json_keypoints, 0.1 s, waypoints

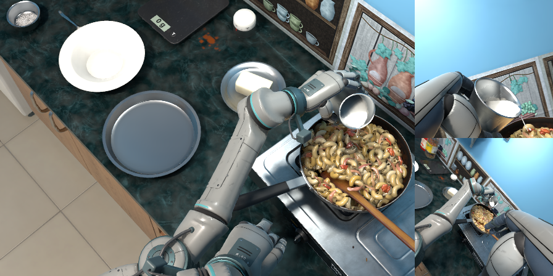R 453 130 433, 0 0 -100, 78 63 0, 93, tips 15 -10 122, 21 103 119, 4 105 123, -13 105 119, -28 101 98. L 815 405 250, 65 -20 -74, -74 -40 -54, 56, tips 15 -7 123, 21 -79 123, 4 -78 123, -13 -78 119, -28 -73 108. Camera 354 -79 1286, 13 44 -89, 94 -34 -3
{"right": {"points": [452.9, 130.6, 553.2, 409.0, 94.8, 433.2, 496.8, 166.1, 433.2], "thumb": [14.8, -9.7, 122.0], "index": [21.3, 103.4, 119.1], "middle": [3.9, 104.9, 122.9], "ring": [-12.6, 105.4, 119.5], "little": [-28.4, 101.5, 98.4]}, "left": {"points": [737.0, 429.4, 338.2, 786.3, 390.0, 229.3, 842.7, 420.7, 270.4], "thumb": [14.9, -7.4, 123.4], "index": [20.8, -79.1, 122.9], "middle": [3.7, -78.3, 123.2], "ring": [-12.7, -77.5, 119.4], "little": [-27.9, -72.7, 107.9]}}

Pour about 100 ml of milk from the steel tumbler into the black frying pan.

{"right": {"points": [452.3, 130.3, 553.5, 408.5, 94.6, 433.4, 496.3, 166.0, 433.5]}, "left": {"points": [737.1, 424.4, 339.3, 791.6, 393.4, 232.3, 837.8, 416.7, 267.3], "thumb": [16.7, -34.6, 117.7], "index": [20.4, -62.8, 120.9], "middle": [4.2, -65.9, 120.6], "ring": [-12.3, -73.1, 118.7], "little": [-27.8, -72.7, 108.2]}}
